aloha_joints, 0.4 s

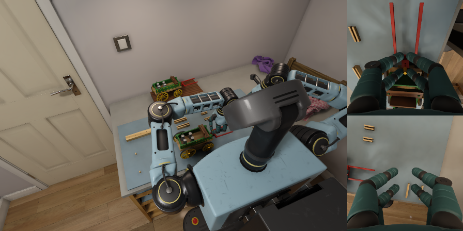R joints 147 90 -129 134 -89 86 -55, 401 -307 985, 34 6 -94, 17 -98 0, 24, tips 19 -20 131, 19 20 131, -19 20 131, -19 -20 131. L joints 98 -5 -96 88 -85 91 -87, 369 -93 900, 6 13 -99, -100 0 -6, 3, tips 19 10 131, 19 -10 131, -19 -10 131, -19 10 131. Torso joints 626. Base. Camera -101 240 1629, 66 -17 -74, -33 -94 -8
[1.717, -0.090, -1.681, 1.540, -1.478, 1.585, -1.524, 0.03, 0.019, 0.010, 0.131, 0.019, -0.010, 0.131, -0.019, -0.010, 0.131, -0.019, 0.010, 0.131, 2.559, 1.568, -2.256, 2.344, -1.559, 1.498, -0.963, 0.22, 0.019, -0.020, 0.131, 0.019, 0.020, 0.131, -0.019, 0.020, 0.131, -0.019, -0.020, 0.131, 0.626, 0.000, 0.000, 0.000]

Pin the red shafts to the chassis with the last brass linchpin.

[1.709, -0.096, -1.690, 1.535, -1.486, 1.577, -1.524, 0.03, 0.019, 0.010, 0.131, 0.019, -0.011, 0.131, -0.019, -0.001, 0.127, -0.019, 0.001, 0.128, 2.559, 1.568, -2.256, 2.343, -1.559, 1.498, -0.963, 0.22, 0.019, -0.021, 0.131, 0.019, 0.020, 0.131, -0.019, 0.020, 0.131, -0.019, -0.019, 0.131, 0.626, 0.000, 0.000, 0.000]
